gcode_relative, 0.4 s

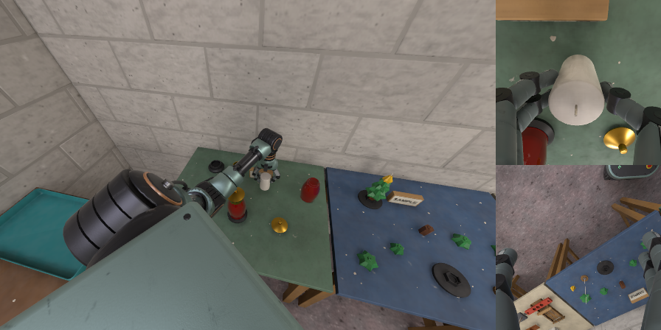R 342 -464 497, 0 0 -100, 0 100 0, 126, tips 0 -75 146, 12 74 147, -12 74 147. L 523 390 86, 0 0 -100, 53 -85 0, 39, tips 0 28 145, 12 -28 146, -12 -28 146. Base. Head 47 47. Camera 108 57 740, 46 51 -73, 74 -68 0

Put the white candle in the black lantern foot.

T1 G91 G1 X-0.3 Y0.4 Z0.3
T2 G91 G1 X-44.0 Y75.1 Z10.4 A-0.4 B0.0 C14.2 S23.7
